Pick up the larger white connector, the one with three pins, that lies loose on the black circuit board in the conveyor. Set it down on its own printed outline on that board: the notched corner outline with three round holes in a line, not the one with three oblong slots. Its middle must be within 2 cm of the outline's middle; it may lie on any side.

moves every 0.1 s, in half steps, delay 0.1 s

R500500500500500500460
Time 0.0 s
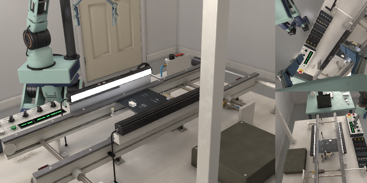C525 R455589600501600500600499492138e394541659

R501502498500500500460
R502504494498498499460
R506508490497496500460
R509510484496494499460
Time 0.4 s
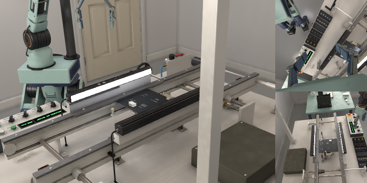C525 R455590599502600500600498493106e394541659

R514516478494490498460
R515520473491488498460
R521526470490486496470
R525528466490486496500
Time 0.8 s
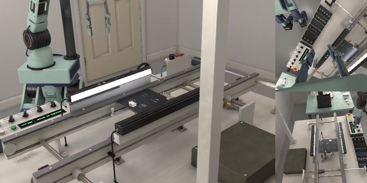C525 R459594594503600495600497501048e395542658

R526532461490484496500
R528534458488482495500
R528536456486482495500
R531538453486480495500
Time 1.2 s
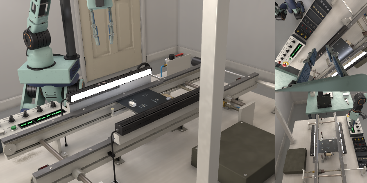C525 R465602583507599486599495515040e398544654

R534540452486478495500
R532538451484478494500
R531538450484478494500
R532538451485480492500
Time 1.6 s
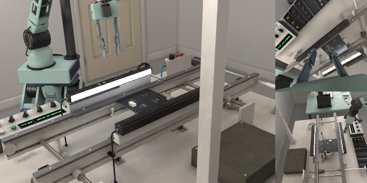C525 R471609574513597478595494530040e400546652

R534540450487480494500
R532538451486480495500
R529538451484480494500
R528536453486480495500
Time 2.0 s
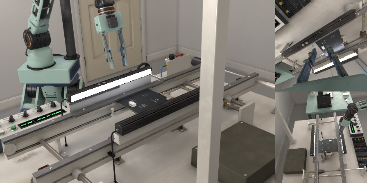C525 R478618563520594471589495545040e402550647

R527534457487482494500
R526532461488482495500
R520528465488484495500
R522526466490486496500
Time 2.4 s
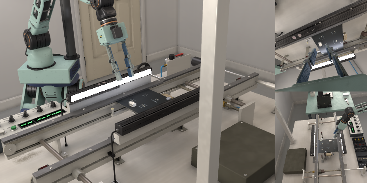C525 R484625554527590466582497557040e404553642

R518522473491488498500
R514518478493490496500
R509512484494494498500
R506508490496496499500
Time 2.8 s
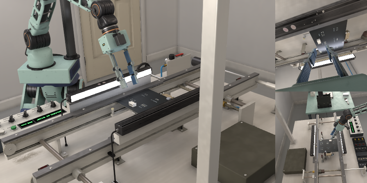C525 R487630548532587463577499564040e405556638

R505504494
hold
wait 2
R500502500
R501506498
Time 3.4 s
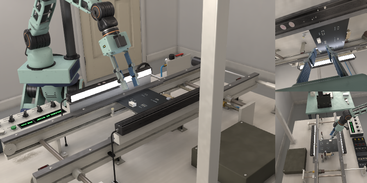C525 R488630547532587462576500565040e405557637

R503512497
R503516497498500499500
R503518497
R502520494498500499500
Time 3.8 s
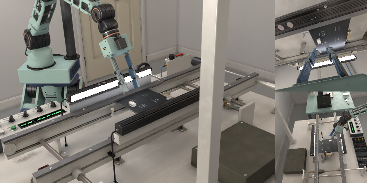C525 R488633547533587462576500565040e405558637

R502524494497500497500
R502526494
R503524497
R503524497498500499500
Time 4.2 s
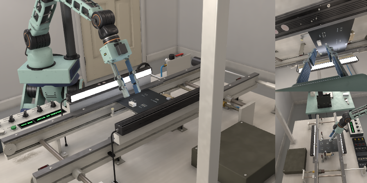C525 R489638545534585461576500565040e406559636

R500524497497500497500
R500522497
R500518497
R501516498498500499500
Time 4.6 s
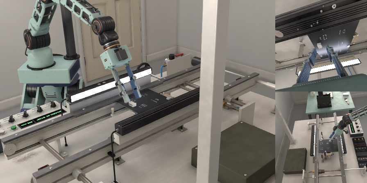C525 R489643545535585460576500565040e407560635

R500512500
R500506500
hold
hold
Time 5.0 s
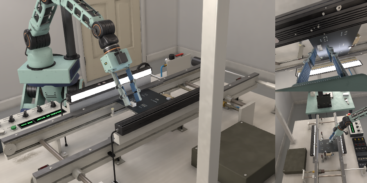C525 R489645545535584459576500565040e407560635

R501504498
R503506497
hold
hold
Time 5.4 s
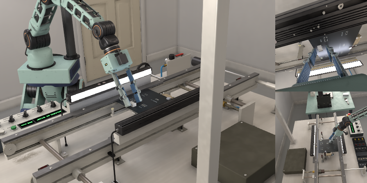C525 R490646544535584459576500565040e407561634

hold
R500502500500500500476
hold
hold
hold
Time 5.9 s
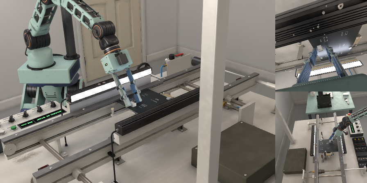C525 R490646544535584459576500565032e407561634

hold
hold
R500500500500500500496
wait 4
R500494500
R500482500e500482500
R500466500e500464500
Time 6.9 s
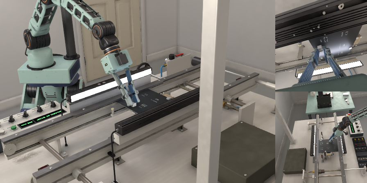C525 R490646544535584459576500565019e407561634

R500454500e500456500
R500456500e500458500
R500460500e500458500
R500474500e501468498
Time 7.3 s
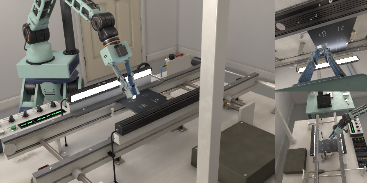C525 R490637544535584459576500565019e407552634

Re501486498
hold
hold
hold
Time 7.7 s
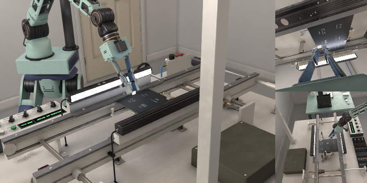C525 R490634544535584459576500565019e407548634

hold
R506500500
R511500499
R523502499
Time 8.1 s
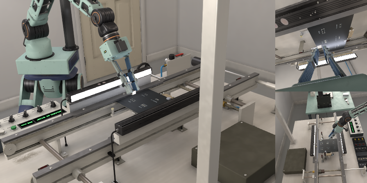C525 R490634544535584459576500565019e408549634

R532504496
R541504496
R547504498
R549504498498500499500
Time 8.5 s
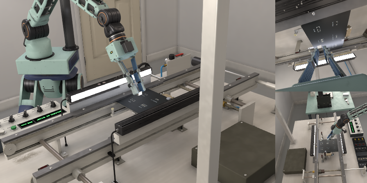C525 R497635544535584459576500565019e412553633

R552506498
R552510495
R551512497
R548512497
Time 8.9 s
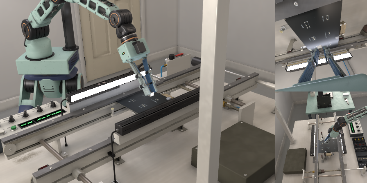C525 R509636543535584459576500565019e422564631

R544512499
R538512496
R534514498
R528514498
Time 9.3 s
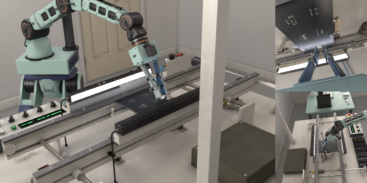C525 R517639542535584459576500565019e427572629

R524514497
R518516497
R514514499
R508512499
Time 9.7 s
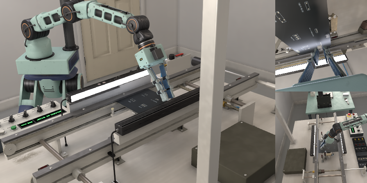C525 R523643542535584459576500565019e431582628

R506510500
R503508500
hold
R500500500
